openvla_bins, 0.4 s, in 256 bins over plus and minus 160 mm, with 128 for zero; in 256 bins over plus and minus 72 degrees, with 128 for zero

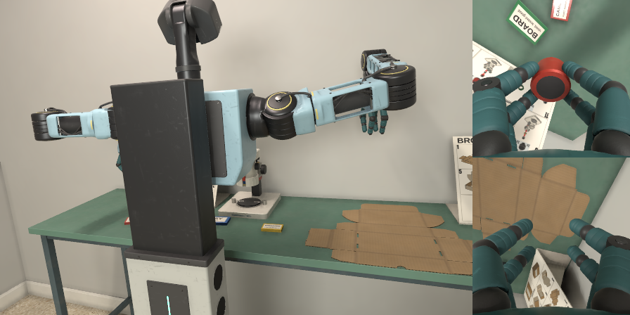R 456 -95 1108, 7 98 20, 6 -21 98, 40, tips 19 -28 131, 19 28 131, -19 28 131, -19 -28 131. L -428 57 1361, 6 98 20, -96 12 -26, 24, tips 19 19 130, 19 -21 131, -19 -22 131, -19 21 131. Base. Camera 1262, -7 -98 -20

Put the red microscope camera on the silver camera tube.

128 128 128 128 128 128 91 128 128 128 128 128 128 128 128 128 128 128 128 184 85 134 125 91 120 21 128 129 129 128 128 128 128 128 128 128 128 128 128 128 128
